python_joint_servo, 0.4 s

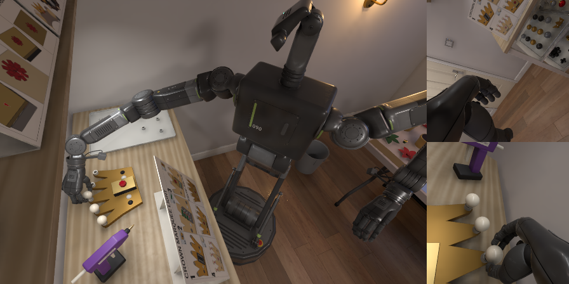R joints 50 56 -47 45 99 -55 -55, 534 -533 64, 0 0 -100, 90 43 0, 29, tips 15 22 125, 24 67 126, 6 67 125, -10 40 66, -21 39 60. L joints 39 138 -114 139 57 26 -30, 114 434 162, 35 27 -89, -77 63 -11, 60, tips 15 -9 124, 21 -84 125, 4 -84 125, -12 -85 122, -27 -84 111. Torso joints 375. Base. Camera 632 90 896, -58 -31 -75, -53 85 5
right.servo_j([0.866, 0.969, -0.820, 0.780, 1.729, -0.965, -0.954])
right.gripper.move(0.029)
right.move_thumb(0.015, 0.022, 0.125)
right.move_index(0.024, 0.067, 0.126)
right.move_middle(0.006, 0.067, 0.125)
right.move_ring(-0.010, 0.040, 0.066)
right.move_little(-0.021, 0.039, 0.060)
left.servo_j([0.685, 2.413, -1.991, 2.422, 0.999, 0.457, -0.528])
left.gripper.move(0.060)
left.move_thumb(0.015, -0.009, 0.124)
left.move_index(0.021, -0.084, 0.125)
left.move_middle(0.004, -0.084, 0.125)
left.move_ring(-0.012, -0.085, 0.122)
left.move_little(-0.027, -0.084, 0.111)
torso.move(0.375)
base.move(0.000, 0.000, 0.000)

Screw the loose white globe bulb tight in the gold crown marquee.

right.servo_j([0.801, 1.096, -0.953, 1.127, 1.287, -0.703, 0.044])
right.gripper.move(0.012)
right.move_thumb(0.016, 0.042, 0.120)
right.move_index(0.023, 0.059, 0.123)
right.move_middle(0.006, 0.060, 0.123)
right.move_ring(-0.010, 0.040, 0.061)
right.move_little(-0.020, 0.040, 0.055)
left.servo_j([0.685, 2.412, -1.989, 2.423, 1.000, 0.455, -0.528])
left.move_index(0.021, -0.084, 0.126)
left.move_ring(-0.012, -0.086, 0.122)
left.move_little(-0.028, -0.087, 0.109)
